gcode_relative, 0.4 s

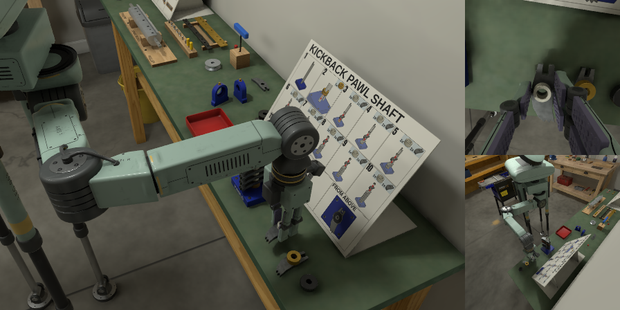R 698 -279 51, 0 1 -100, 46 -89 -1, 27. Base. Camera 545 -843 761, 7 74 -67, 100 -9 0

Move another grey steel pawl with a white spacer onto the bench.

G91 G1 X0.1 Y-0.4 Z-28.7 A0.0 B0.0 C0.0 S25.1
